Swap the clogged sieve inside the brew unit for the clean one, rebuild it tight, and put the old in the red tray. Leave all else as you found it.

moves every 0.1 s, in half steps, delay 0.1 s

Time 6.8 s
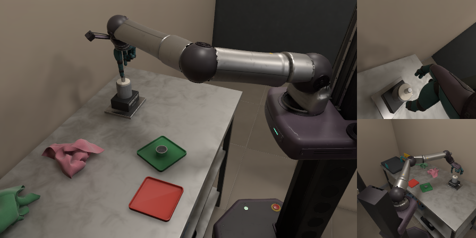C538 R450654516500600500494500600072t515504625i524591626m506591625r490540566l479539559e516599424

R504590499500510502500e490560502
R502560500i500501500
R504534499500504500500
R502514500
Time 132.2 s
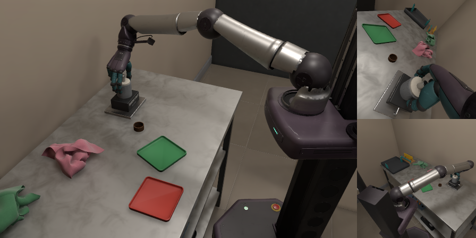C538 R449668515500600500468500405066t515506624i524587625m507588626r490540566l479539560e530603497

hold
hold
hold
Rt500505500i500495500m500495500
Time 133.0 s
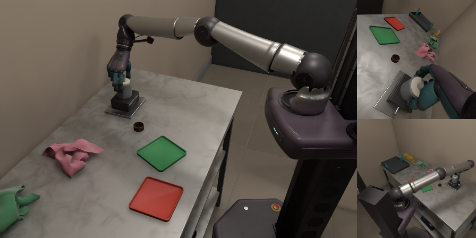C538 R450668515500600500468500405055t515510624i524581626m507581626r490540566l479539560e529604497

R502498498500506502500t500499500i500495500m500494500
R502498500500516502500t501504500i500499500m500498499
R502498500500530500500t501514499i500497499m499495498r500500498l500500498
R502498500500554500500t502522498i499493499m499492498r500500497l501500497
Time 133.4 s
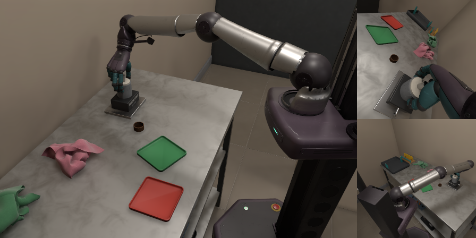C538 R450668515500600500458500409053t515511624i524580625m506580625r490540565l479539559e531598498

R502498500500574500500t501522497i499491499m499490498e545384499
R504496497502592502500t501522497i499489499m500489498r500500497l501501497
R504498497502610502500r500500497
R504498497502624502500l500500498
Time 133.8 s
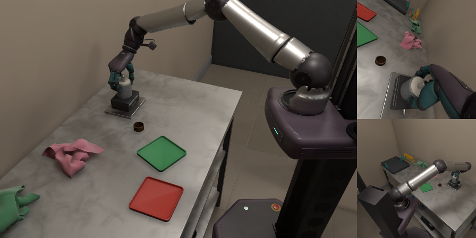C538 R449668515501600500421501439052t515512624i524579625m506579625r490540561l479540555e539578497

R504498499500632502500r500500497l500500498
R506498499500630500500
R506500499502622500500r500501497l500501498
R506500499502612500500
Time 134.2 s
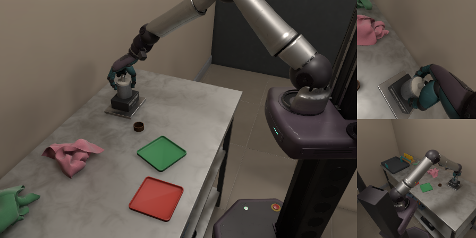C538 R449669515501600499402501519052t513513624i524580625m507581626r491541558l479540553e539562482

R504500499502594502500
R504498499502574502500t504519497i498488498m499487497r499501499l500501499
R504498499502548500500
hold
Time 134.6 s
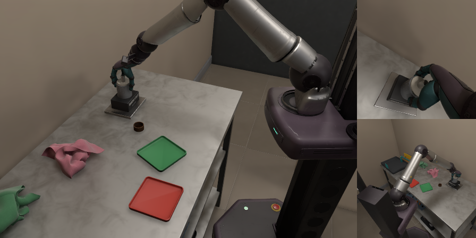C538 R450669515499600500418500557052t515514624i524580625m506581626r490542557l478541552e529563458

Rt502519497r500501499l500501499
R504498499
hold
hold
R504498499502506498500t502523496i498485498m500485496r500501500
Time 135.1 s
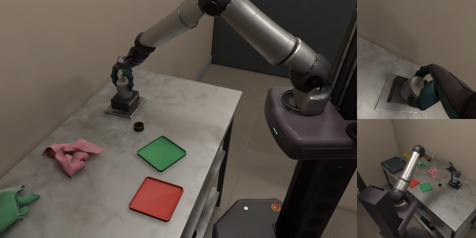C538 R450669515499600500419500559052t515514624i524580625m506581626r490542556l478542551e528564455

R504498499502514498500t503533492i498480497m500480495
R504498497500520498500t503534491i498479496m499479494e476532441
R504498497500524500500t503534491m499479494
R504498499500524500500
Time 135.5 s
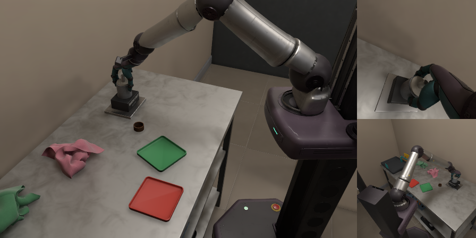C538 R449669515500600500425500566051t514514624i525580625m507581626r490543556l478542551e526567448

R504498499502524500500
R504498499502524498500
R504498499502524498500t506534491i496480496
R506498501500524498500
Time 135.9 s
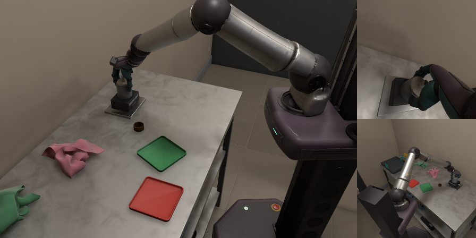C538 R449669514499600500434499575051t512515624i526579625m508581626r490543556l478542551e523573439

R506498501500524498500t509534491m498478494
R506498501500520498500
R506498501502514498500
R504498501500512498500t512534491
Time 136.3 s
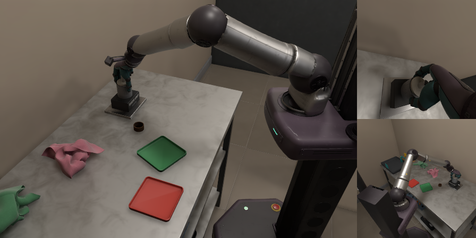C538 R449669514499600500443500582051t510515624i525579625m508581626r490543556l478542551e521577434

R506498501500510498500
R502498500500498500500
Rt513535491
hold
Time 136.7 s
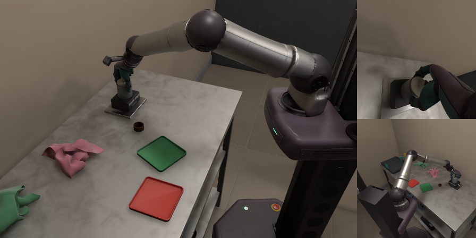C538 R449669515499600500444499583051t511514624i525579625m507581626r490543556l478542551e521577435

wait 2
Rt508520497i498489499m499488498
Rt501502500i500499500m500499500
Rt500498500i500502500m500502500
Rt500496500i500504500m500504500
